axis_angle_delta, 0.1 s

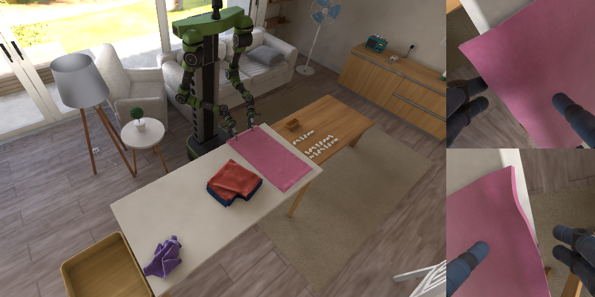R 443 -133 789, 57 -9 -82, -81 14 -57, 66, tips 0 -42 146, 12 41 147, -12 41 147. L 440 58 789, 47 -32 -82, 68 -46 57, 65, tips 0 42 146, 12 -41 147, -12 -41 147. Base. Camera 1376 -1081 2140, -49 45 -75, 62 78 5

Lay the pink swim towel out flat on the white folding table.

right position: 0.3 0.0 0.2; rotation: -0.49 -0.87 0.02 0.1; gripper: 6.6; thumb: 0.0 0.0 0.0; index: 0.0 0.0 0.0; middle: 0.0 0.0 0.0
left position: 0.2 -0.1 0.1; gripper: 6.6; thumb: 0.0 0.0 0.0; index: 0.0 -0.1 0.0; middle: 0.0 -0.1 0.0
base: 0.0 0.0 0.0
